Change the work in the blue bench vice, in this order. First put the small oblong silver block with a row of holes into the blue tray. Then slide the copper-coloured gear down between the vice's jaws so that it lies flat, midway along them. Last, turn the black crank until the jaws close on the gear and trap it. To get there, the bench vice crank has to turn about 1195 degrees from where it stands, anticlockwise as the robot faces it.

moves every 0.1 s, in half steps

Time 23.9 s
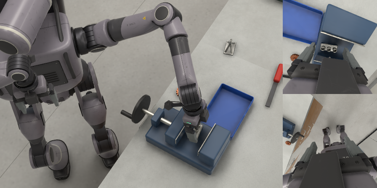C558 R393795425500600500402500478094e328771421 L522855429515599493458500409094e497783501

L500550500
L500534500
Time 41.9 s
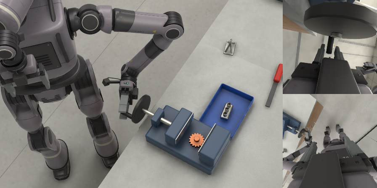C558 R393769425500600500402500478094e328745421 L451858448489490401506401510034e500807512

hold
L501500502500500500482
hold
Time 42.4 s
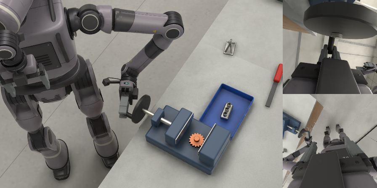C558 R393769425500600500402500478094e328745421 L451858448489490401506401509017e500807512

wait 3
L500500500
hold
hold
L500490500
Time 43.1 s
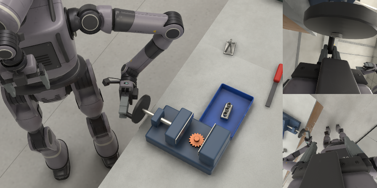C558 R393769425500600500402500478094e328745421 L451858448489490401506401509018e500807512

L500480500
L503466505
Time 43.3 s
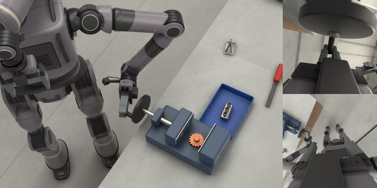C558 R393769425499600500402500478094e328745421 L451855448489490401506401509018e501805513

L508458512
L517456525
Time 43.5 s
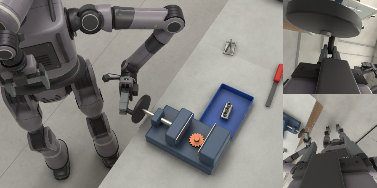C558 R393769425500600500402500478094e328745421 L451852449489490401506401509018e501802516

L525460539
L534476552
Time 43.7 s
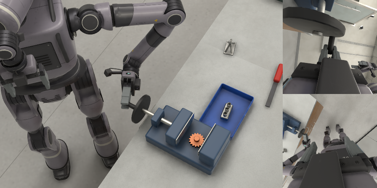C558 R393769425500600500402500478094e328745421 L455847454489490401506401509018e502796520

L539492559500500500500
L539512559
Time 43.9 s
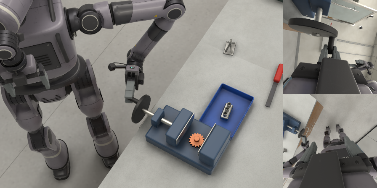C558 R392769425500600500402500478094e328745421 L459847460489490401506401510018e502791523

L537528558
L530548548
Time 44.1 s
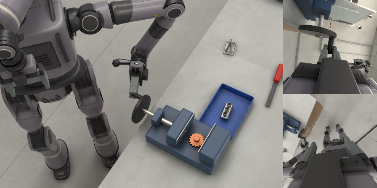C558 R392769425500600500402500478094e328745421 L462849465489489401506401511018e501791524

L521562534
L509572514
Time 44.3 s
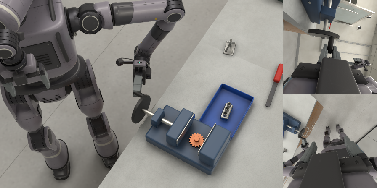C558 R393769426500600500402500478094e328745421 L464853469489488401507401511018e501794522

L497576493
L485564474
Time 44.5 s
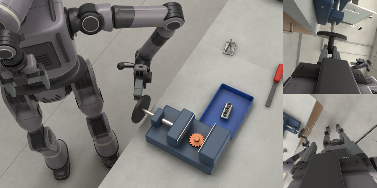C558 R393769425500600500402500478094e328745421 L464862468489489401507401510017e501801519

L476554460
L466538448
